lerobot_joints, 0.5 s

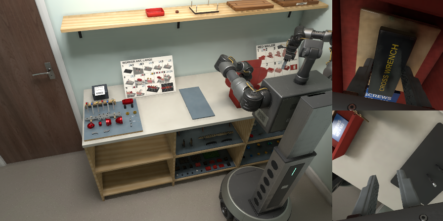R joints 124 41 -120 100 -74 26 -80, 530 -325 1048, 0 10 -100, 72 -69 -7, 30. L joints 93 2 -114 90 -54 4 86, 496 -26 834, -1 -21 -98, 100 -4 0, 44. Torso joints 715. Base. Camera -801 983 2037, 72 -20 -66, -27 -96 0
{"right_j1.pos": 123.5, "right_j2.pos": 41.3, "right_j3.pos": -120.1, "right_j4.pos": 99.5, "right_j5.pos": -74.3, "right_j6.pos": 26.4, "right_j7.pos": -79.9, "right_grip.pos": 27, "left_j1.pos": 93.0, "left_j2.pos": 1.8, "left_j3.pos": -114.4, "left_j4.pos": 89.8, "left_j5.pos": -53.6, "left_j6.pos": 3.8, "left_j7.pos": 86.2, "left_grip.pos": 40, "t1.pos": 714.6, "forward.pos": 0.0, "left.pos": 0.0, "turn_left.pos": 0.0}

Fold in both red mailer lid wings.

{"right_j1.pos": 123.6, "right_j2.pos": 41.4, "right_j3.pos": -120.1, "right_j4.pos": 99.5, "right_j5.pos": -74.3, "right_j6.pos": 26.4, "right_j7.pos": -79.9, "right_grip.pos": 27, "left_j1.pos": 93.0, "left_j2.pos": 1.4, "left_j3.pos": -114.4, "left_j4.pos": 89.2, "left_j5.pos": -54.0, "left_j6.pos": 4.4, "left_j7.pos": 86.2, "left_grip.pos": 53, "t1.pos": 714.7, "forward.pos": 0.0, "left.pos": 0.0, "turn_left.pos": 0.0}
